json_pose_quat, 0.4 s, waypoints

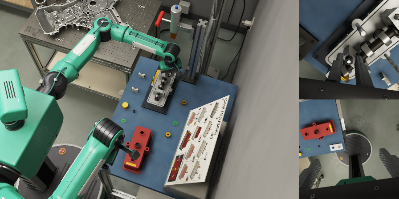R 501 -18 523, 0 0 -100, 0 -100 0, 110. L 513 634 103, 0 0 -100, -82 -57 0, 22. Base. Camera 747 -351 1672, -16 45 -88, 94 34 1
{"right": {"position": [0.501, -0.018, 0.523], "rotation": [0.001, 1.000, 0.000, -0.001], "gripper": 0.110}, "left": {"position": [0.513, 0.634, 0.103], "rotation": [0.001, 0.887, -0.462, 0.001], "gripper": 0.022}, "base": [0.000, 0.000, 0.000]}

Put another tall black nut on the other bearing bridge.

{"right": {"position": [0.501, -0.018, 0.524], "rotation": [0.001, 1.000, 0.000, 0.000]}, "left": {"position": [0.499, 0.607, 0.143], "rotation": [0.000, 0.940, -0.342, 0.001]}}
